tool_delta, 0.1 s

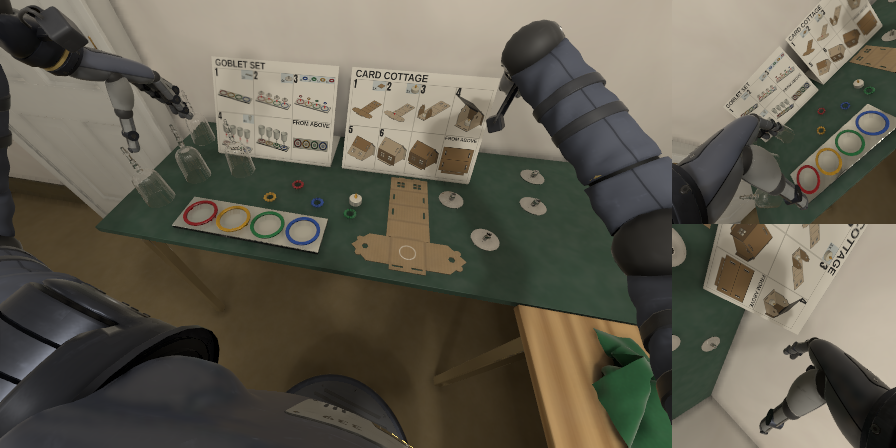R 438 239 547, 93 34 15, -26 30 92, 96, tips 15 -12 123, 23 106 124, 6 106 125, -10 40 67, -21 39 60. L -313 241 413, 0 100 0, -39 0 -92, 96, tips 15 12 123, 21 -106 124, 4 -106 125, -13 -107 122, -28 -104 102. Base. Head 23 51. Camera 556, 0 78 62, 100 0 0

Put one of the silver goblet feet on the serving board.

R523506496497534519500t500500500i499500500m500500500r500500500l500500500 L500500500
